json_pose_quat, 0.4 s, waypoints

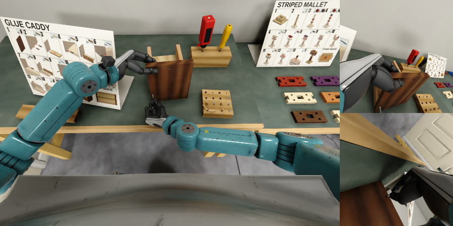R 442 67 860, 98 19 -6, -19 86 -47, 0, tips 15 38 123, 17 52 125, 7 45 63. L 494 52 994, 7 -89 -45, -100 -9 4, 11, tips 16 -34 124, 21 -60 125, 4 -61 124. Base. Head 0 62. Camera 125 0 1364, 47 0 -88, 0 -100 0
{"right": {"position": [0.442, 0.067, 0.860], "rotation": [0.679, -0.244, 0.685, -0.102], "gripper": 0.000, "thumb": [0.015, 0.038, 0.123], "index": [0.017, 0.052, 0.125], "middle": [0.007, 0.045, 0.063]}, "left": {"position": [0.494, 0.052, 0.994], "rotation": [0.363, 0.636, -0.568, 0.376], "gripper": 0.011, "thumb": [0.016, -0.034, 0.124], "index": [0.021, -0.060, 0.125], "middle": [0.004, -0.061, 0.124]}, "base": [0.000, 0.000, 0.000], "head": [0.000, 1.084]}

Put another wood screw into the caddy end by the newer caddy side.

{"right": {"position": [0.444, 0.065, 0.858], "thumb": [0.016, 0.043, 0.122], "index": [0.017, 0.048, 0.123], "middle": [0.007, 0.045, 0.062]}, "left": {"position": [0.495, 0.052, 0.989], "rotation": [0.363, 0.637, -0.568, 0.373], "gripper": 0.000, "thumb": [0.020, -0.076, 0.100], "index": [0.019, -0.028, 0.108], "middle": [0.005, -0.046, 0.117]}}
